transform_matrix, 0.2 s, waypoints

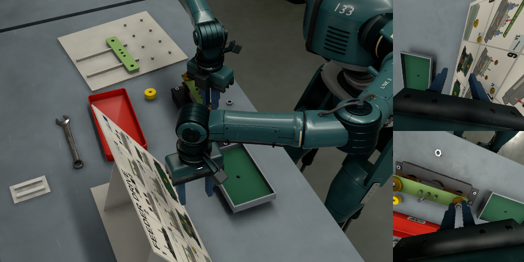R 402 -60 117, -1 0 -100, -46 89 1, 16. L 584 222 151, 0 -1 -100, 100 -8 0, 50. Base. Camera 933 973 1128, -31 -65 -69, -90 44 -2
right matrix: -0.886 -0.463 -0.014 0.402 -0.463 0.886 0.002 -0.060 0.012 0.008 -1.000 0.117; gripper: 0.016
left matrix: 0.084 0.996 -0.004 0.584 0.996 -0.084 -0.010 0.222 -0.011 -0.003 -1.000 0.151; gripper: 0.050
base: 0.000 0.000 0.000

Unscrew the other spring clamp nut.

right matrix: -0.678 -0.735 -0.011 0.403 -0.735 0.678 0.004 -0.060 0.004 0.011 -1.000 0.116; gripper: 0.030
left matrix: 0.088 0.996 -0.003 0.584 0.996 -0.088 -0.011 0.222 -0.011 -0.002 -1.000 0.151
base: -0.001 0.000 0.000
